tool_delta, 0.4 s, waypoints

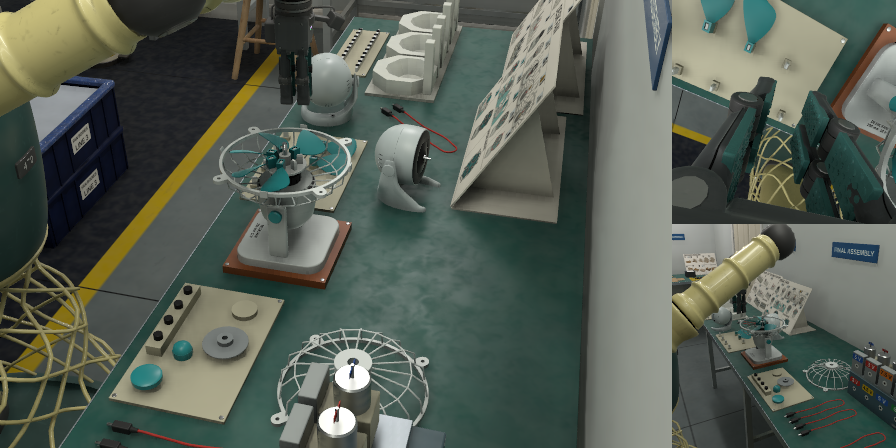R -75 647 1344, 0 100 -1, -10 -1 -100, 25. Base. Camera 844, 0 57 82, 100 1 0

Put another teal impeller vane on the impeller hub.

R499440582501500519497
